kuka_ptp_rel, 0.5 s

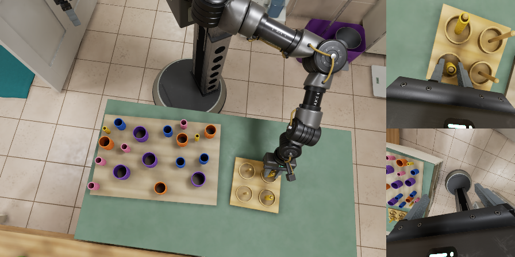R joints 134 -9 -108 86 -67 46 -172, 453 59 427, 0 0 -100, 0 -100 0, 110. L joints 99 139 -122 89 -41 -9 -83, -2 786 55, 21 33 -92, 85 -52 1, 30. Torso joints 875. Camera 363 748 1101, -14 -25 -96, -91 41 3

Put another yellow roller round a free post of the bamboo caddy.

R: PTP_REL {A1 -0.02, A2 0.09, A3 0.02, A4 0.11, A5 0.01, A6 -0.06, A7 0.03}
L: PTP_REL {A1 -3.07, A2 0.21, A3 3.25, A4 2.21, A5 -1.52, A6 0.60, A7 2.01}
